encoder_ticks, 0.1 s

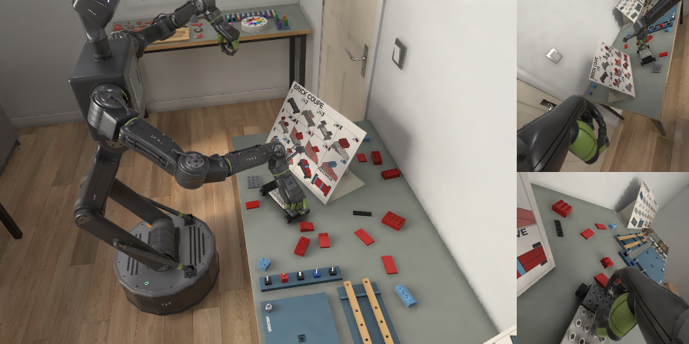R joints 62 38 -77 67 34 -82 100, 593 -369 40, -1 -1 -100, 44 -90 1, 20, tips 17 23 106, 17 70 107, 7 45 62, -10 43 56, -22 42 51. L joints 63 66 -37 114 89 -82 2, 445 269 325, 0 -1 -100, -77 64 -1, 0, tips 17 -42 106, 20 -51 108, 7 -45 64, -10 -42 57, -21 -42 52. Torso joints 466. Base. Camera 389 -1266 1061, 7 73 -68, 99 -14 -5
2756,2483,1168,2815,2435,1118,3181,20,17,23,106,17,70,107,7,45,62,-10,43,56,-22,42,51,2760,2803,1631,3341,3066,1111,2073,0,17,-42,106,20,-51,108,7,-45,64,-10,-42,57,-21,-42,52,466,0,0,2048

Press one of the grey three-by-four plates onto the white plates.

2755,2483,1168,2816,2434,1119,3182,5,17,28,104,18,64,105,7,45,62,-10,43,56,-22,42,52,2760,2803,1631,3341,3066,1111,2073,0,21,-62,91,23,-32,93,7,-45,64,-10,-42,57,-22,-42,52,466,0,0,2048
